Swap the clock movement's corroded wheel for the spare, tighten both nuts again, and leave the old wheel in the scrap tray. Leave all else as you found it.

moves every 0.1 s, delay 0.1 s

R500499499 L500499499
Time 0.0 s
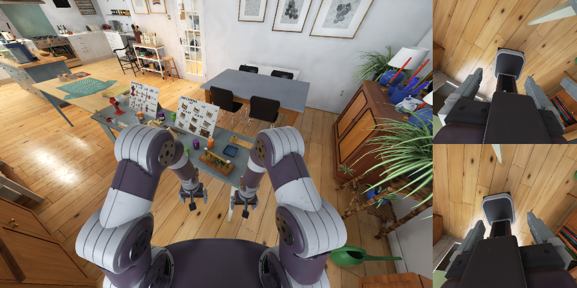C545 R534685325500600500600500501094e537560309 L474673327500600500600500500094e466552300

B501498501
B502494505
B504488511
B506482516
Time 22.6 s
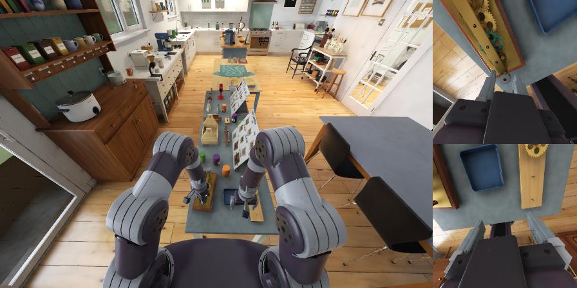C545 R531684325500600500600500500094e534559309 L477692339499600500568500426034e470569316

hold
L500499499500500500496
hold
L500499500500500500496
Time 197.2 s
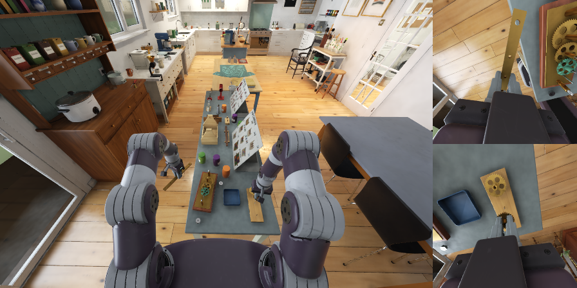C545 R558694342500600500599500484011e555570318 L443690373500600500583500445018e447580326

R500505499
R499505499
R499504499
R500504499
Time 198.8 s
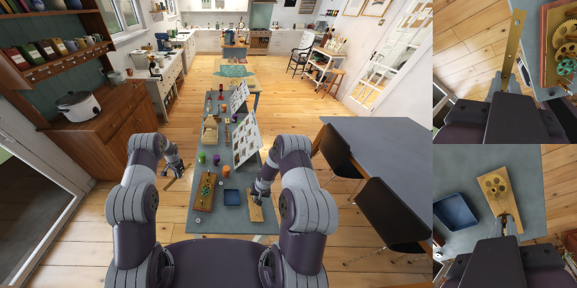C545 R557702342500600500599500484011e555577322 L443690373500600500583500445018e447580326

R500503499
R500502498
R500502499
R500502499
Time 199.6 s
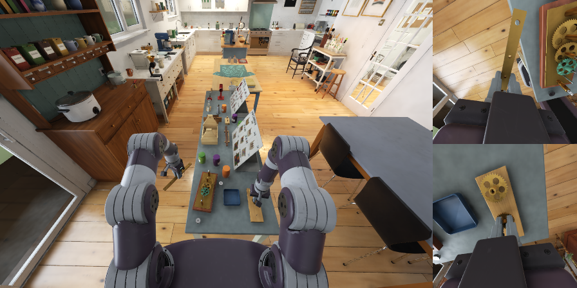C545 R557705342500600500599500484011e555580323 L443690373500600500583500445018e447580326

R500503498
hold
R500500499
hold
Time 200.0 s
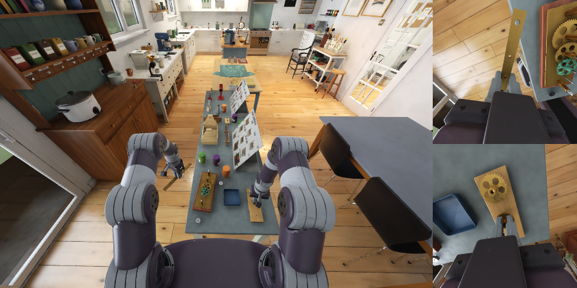C545 R557706342500600500599500484011e555581323 L443690373500600500583500445018e447580326

hold
hold
R500500499
R500501499
R500499499
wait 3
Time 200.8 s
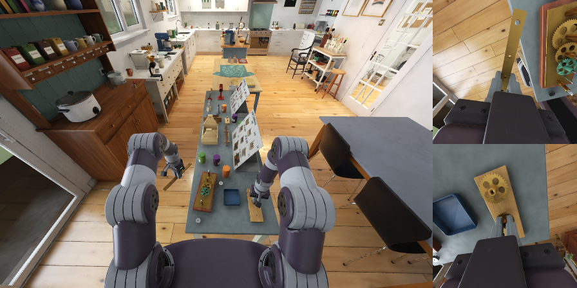C545 R557706342500600500599500484011e555581324 L443690373500600500583500445018e447580326

hold
hold
R500499499500500500514
R500499499500500500512
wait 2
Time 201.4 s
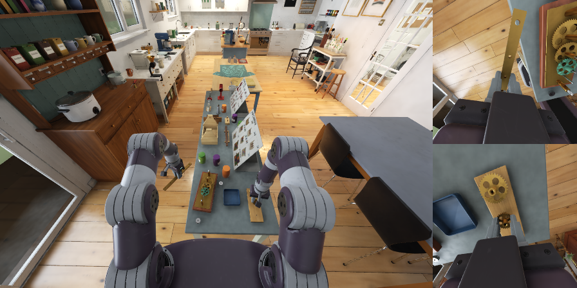C545 R557706342500600500599500484023e555581324 L443690373500600500583500445018e447580326

hold
hold
R500493499
R500487499
R500480499
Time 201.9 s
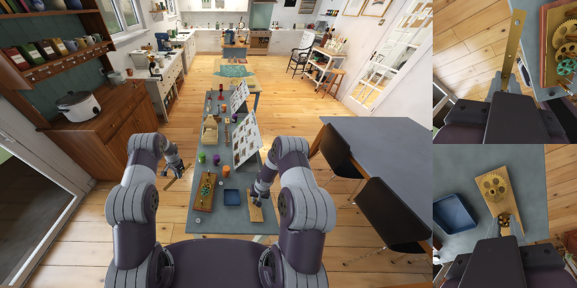C545 R557704342500600500599500484023e555580323 L443690373500600500583500445018e447580326

R497476500
R486476501
R474480503
R465485506
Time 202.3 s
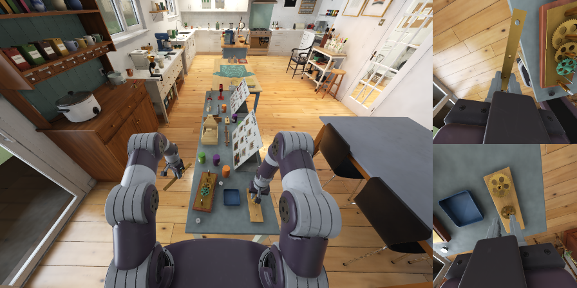C545 R553695342500600500599500484023e553572319 L443690373500600500583500445018e447580327

R459489509
R459494509
R461497507
R462499506
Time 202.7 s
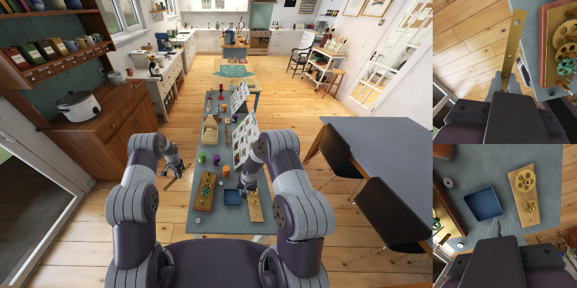C545 R537691346501600500599499484023e542570318 L443690373500600500583500445018e448580326

R461500505
R461499506
R461499506
R461499507
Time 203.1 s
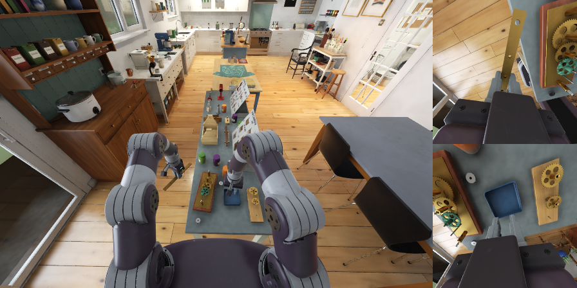C545 R521691349501600499599499484023e531571318 L443690373500600500583500445018e447580326

R461500506
R460499506
R461500506
R462501506
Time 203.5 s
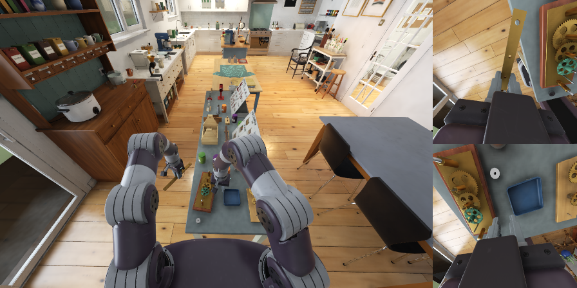C545 R504691352501600499599499484023e522575317 L443690373500600500583500445018e448580326

R463501506
R466502505
R470504504
R477503503
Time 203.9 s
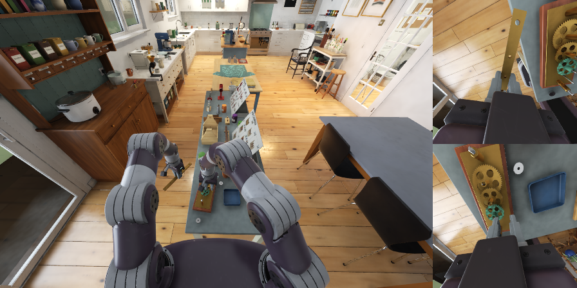C545 R489692354501600499599499484023e513580317 L443690373500600500583500445018e448580326

R485502501
hold
R499500499
hold
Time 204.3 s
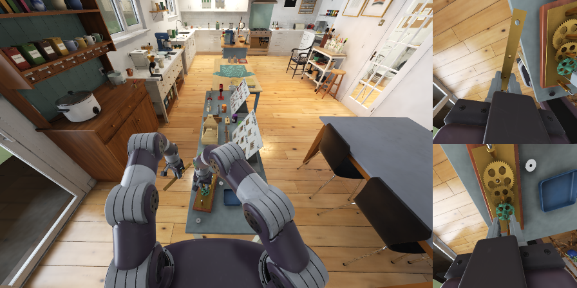C545 R484693355501600499599499484023e509583317 L443690373500600500583500445018e448580326

hold
hold
hold
R502499499
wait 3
R501502499500500500503
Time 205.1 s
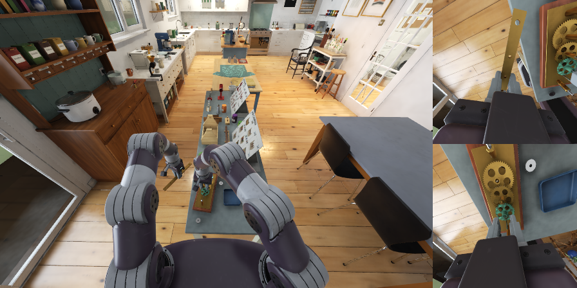C545 R484693355500600500599500484023e509583317 L443690373500600500583500445018e448580326

R501505499
R501510499500500500496
R501514500501500500495
R501516500
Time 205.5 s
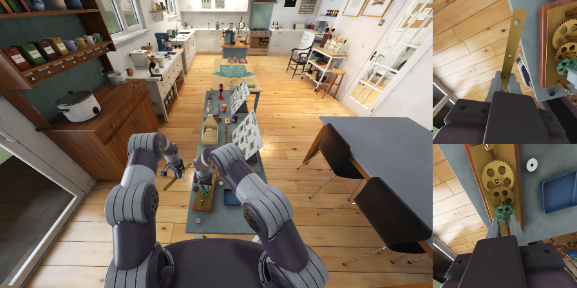C545 R484696355500600499599499484021e509585318 L443690373500600500583500445018e448580326

R501515499
R501512498500500501500
R501507499
R502503499
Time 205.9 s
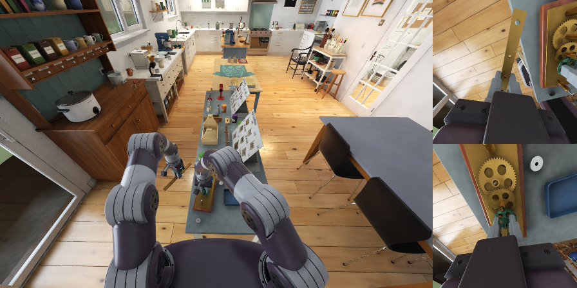C545 R484702355500600500599500484021e508590319 L443690373500600500583500445018e448580326

hold
hold
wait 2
R500499498500500500485
hold
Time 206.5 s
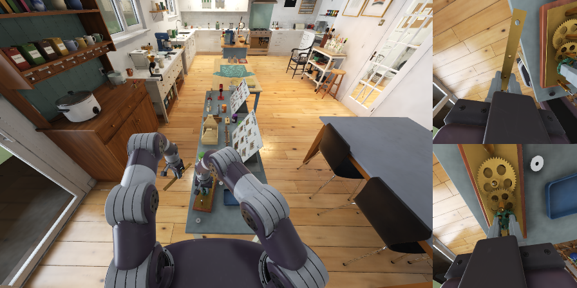C545 R484703355500600500599500484021e508591319 L443690373500600500583500445018e448580326

hold
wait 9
R501498499
R501495499
R501493499
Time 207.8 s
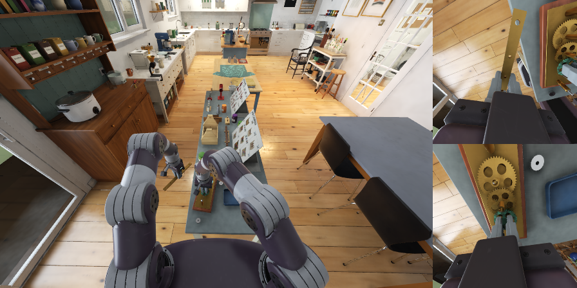C545 R484703355500600500599500484011e508591319 L443690373500600500583500445018e448580326

R501493499
R501493499
R501493499
R501493499
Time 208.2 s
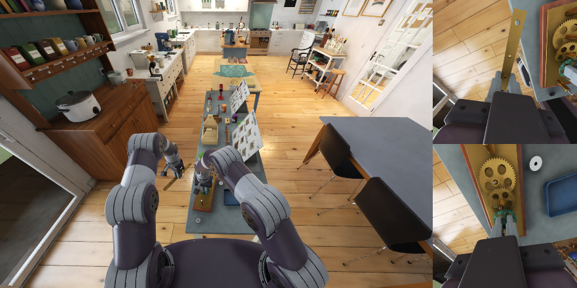C545 R484701355500600500599500484011e508589319 L443690373500600500583500445018e448580326

R501493499
R501493499
R501493499
R501493499
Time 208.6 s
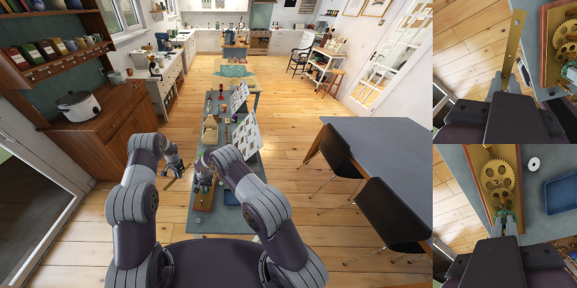C545 R484698355500600500599500484011e509587318 L443690373500600500583500445018e448580326

R501493499
R501493499
R501493499
R501493499
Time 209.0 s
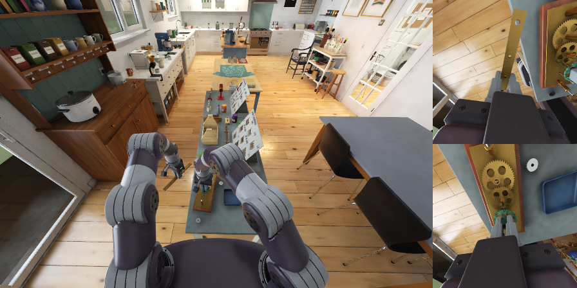C545 R484696355500600500599500484011e509585317 L443690373500600500583500445018e448580326

R501493499
R501493498
R501493498
R501493499
